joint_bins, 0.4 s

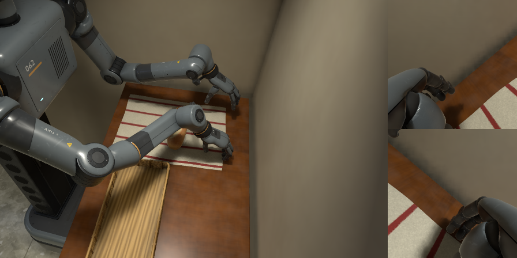R joints 60 15 -78 71 27 -61 74, 631 98 26, 0 0 -100, 99 16 0, 48, tips 17 15 124, 26 79 125, 6 79 125, -16 80 121. L joints 15 11 0 101 6 -79 9, 610 290 85, 0 0 -100, -100 -6 0, 93, tips 17 8 123, 29 -101 125, 6 -102 125, -17 -102 121. Torso joints 676. Base. Camera 632 -575 943, -8 63 -77, 97 22 8

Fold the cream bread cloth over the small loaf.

127 129 127 129 127 128 129 127 128 128 128 128 128 128 128 128 128 128 128 128 122 132 121 123 130 140 134 152 128 117 128 127 140 128 128 139 128 129 139 128 128 128 128 128
